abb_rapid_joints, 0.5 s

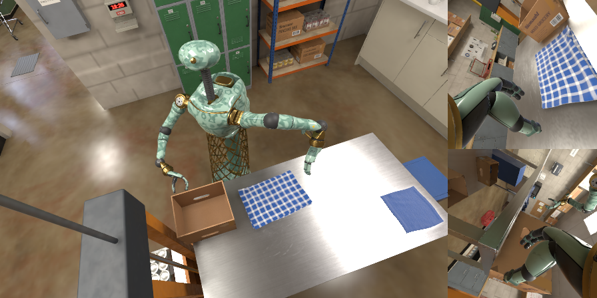R joints 38 29 131 73 -52 -44 -158, 480 -13 40, 76 56 -33, -54 82 18, 60, tips 12 3 105, 18 75 105, 3 76 105. L joints 153 43 -106 78 -102 85 42, 148 572 197, 2 26 -97, -100 9 0, 60, tips 13 -3 105, 17 -76 105, 4 -76 106. Torso joints 746. Camera 722 527 1122, -44 -34 -83, -46 88 -11
T_ROB_R: MoveAbsJ [38.0,28.8,131.4,72.9,-52.1,-44.2,-157.7], vmax, fine, tool0;
T_ROB_R: g_MoveTo 59.9;
T_ROB_R: Set_thumb [12.4,3.0,104.6];
T_ROB_R: Set_index [17.7,75.3,105.0];
T_ROB_R: Set_middle [3.4,75.6,105.3];
T_ROB_L: MoveAbsJ [152.6,43.1,-106.0,78.3,-102.1,85.3,42.3], vmax, fine, tool0;
T_ROB_L: g_MoveTo 60.3;
T_ROB_L: Set_thumb [12.6,-2.9,104.7];
T_ROB_L: Set_index [17.2,-76.0,105.4];
T_ROB_L: Set_middle [3.5,-75.8,105.5];
Set_torso [746.3];

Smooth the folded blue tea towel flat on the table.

Stop;
